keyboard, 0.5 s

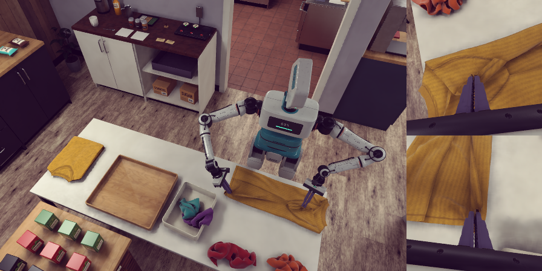R 165 1683 913, 47 85 -24, -39 -4 -92, 4. L 636 1667 804, -34 82 -46, -80 0 60, 3. Base. Camera 1721, 0 77 64, 100 1 0

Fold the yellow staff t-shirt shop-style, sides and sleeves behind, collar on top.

R> a8 r24 s24 i9 e14 l1 x3 L> a36 r72 s76 i1 e2 l1 x2
